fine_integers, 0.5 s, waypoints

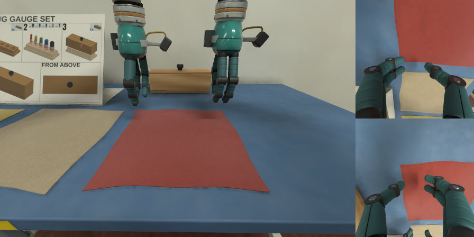R 539 -102 932, 0 0 -100, -100 1 0, 40, tips 0 -29 146, 12 28 147, -12 28 147. L 537 101 926, 0 4 -100, -100 -1 0, 41, tips 0 29 145, 12 -28 147, -12 -28 147. Base. Head 0 29. Camera 198 0 1042, 88 0 -48, 0 -100 0
53933,-10185,93217,-22099,22243,-14,4012,0,-2935,14569,1151,2813,14724,-1152,2762,14682,53694,10141,92596,-22130,21879,426,4056,0,2933,14507,1152,-2836,14652,-1151,-2831,14653,0,0,0,11,4989

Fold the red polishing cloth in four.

54483,-10733,88189,-22094,22247,-16,4024,0,-2945,14565,1151,2823,14719,-1152,2772,14676,54363,9327,87815,-22049,22066,359,4068,0,2943,14504,1152,-2894,14646,-1151,-2841,14646,7,-13,-3,23,4983
